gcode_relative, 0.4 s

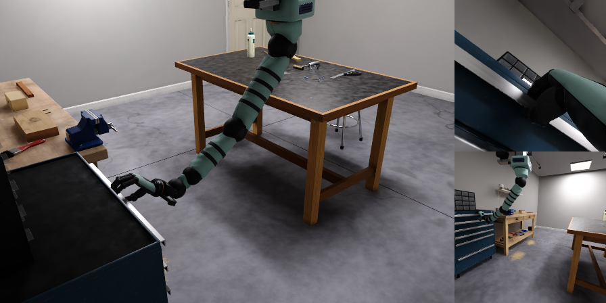R 723 -211 916, 93 -29 -24, 23 -7 97, 17, tips 15 34 123, 22 66 125, 5 66 125, -12 66 122, -31 62 109. Base. Camera 1393 746 1629, -72 -53 -45, -59 81 -2

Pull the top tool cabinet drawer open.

G91 G1 X-56.0 Y16.8 Z1.9 A0.0 B0.0 C0.0 S2.1
M100 (middle) 0.0 1.0 0.0
M100 (ring) 0.1 -0.9 -0.1
